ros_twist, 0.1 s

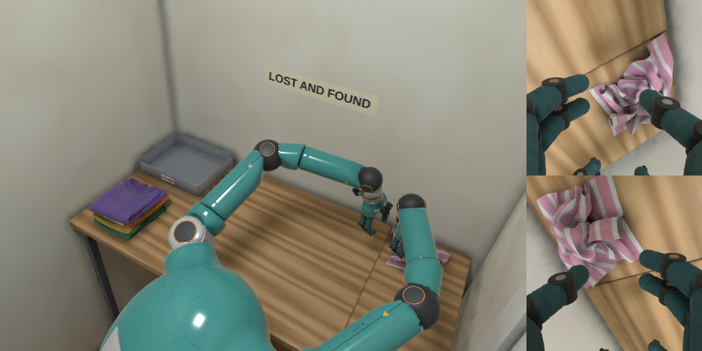R 696 -25 944, 38 8 -92, -92 -4 -38, 43, tips 0 -31 145, 12 29 147, -12 29 147. L 675 91 945, 38 -1 -92, 92 7 38, 43, tips 0 31 146, 12 -30 147, -12 -29 147. Base. Camera -150 -510 1885, 41 66 -63, 86 -51 4

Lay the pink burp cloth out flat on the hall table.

right_twist: {linear: {x: 0.104, y: -0.094, z: -0.058}, angular: {x: -0.05, y: -0.14, z: 0.42}}
right_gripper: {position: 0.046}
right_thumb: {thumb_x: 0.000, thumb_y: -0.010, thumb_z: 0.000}
right_index: {index_x: 0.000, index_y: 0.000, index_z: 0.000}
right_middle: {middle_x: 0.000, middle_y: 0.000, middle_z: 0.000}
left_twist: {linear: {x: 0.057, y: -0.102, z: -0.062}, angular: {x: -0.05, y: -0.14, z: 0.47}}
left_gripper: {position: 0.046}
left_thumb: {thumb_x: 0.000, thumb_y: 0.011, thumb_z: 0.000}
left_index: {index_x: 0.000, index_y: 0.000, index_z: 0.000}
left_middle: {middle_x: 0.000, middle_y: 0.000, middle_z: 0.000}
cmd_vel: {linear: {x: 0.000, y: 0.000}, angular: {z: 0.00}}
